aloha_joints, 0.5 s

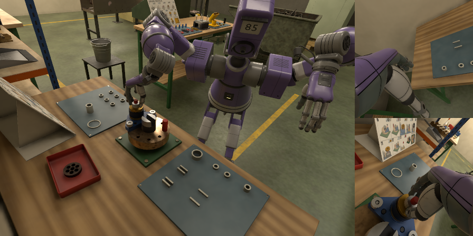R joints -3 145 37 93 104 -102 132, 512 -331 151, 0 0 -100, -17 -99 0, 26, tips 14 26 125, 24 67 126, 6 67 126, -10 42 56. L joints 21 129 42 109 109 -69 44, 487 241 256, 0 0 -100, -100 0 0, 96, tips 15 12 123, 21 -106 124, 4 -106 125, -13 -107 122. Torso joints 317. Base. Camera 1113 24 604, -77 -23 -60, -34 94 8
[0.361, 2.250, 0.728, 1.896, 1.904, -1.209, 0.762, 1.00, 0.015, 0.012, 0.123, 0.021, -0.106, 0.124, 0.004, -0.106, 0.125, -0.013, -0.107, 0.122, -0.050, 2.529, 0.640, 1.621, 1.817, -1.777, 2.307, 0.27, 0.014, 0.026, 0.125, 0.024, 0.067, 0.126, 0.006, 0.067, 0.126, -0.010, 0.042, 0.056, 0.317, 0.000, 0.000, 0.000]

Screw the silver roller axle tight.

[0.360, 2.249, 0.728, 1.895, 1.904, -1.208, 0.761, 1.00, 0.015, 0.012, 0.123, 0.021, -0.106, 0.124, 0.004, -0.106, 0.125, -0.013, -0.107, 0.122, 0.140, 2.202, 0.648, 1.964, 1.481, -1.429, 1.578, 0.37, 0.015, 0.021, 0.125, 0.024, 0.070, 0.126, 0.006, 0.071, 0.126, -0.010, 0.042, 0.057, 0.317, 0.000, 0.000, 0.000]
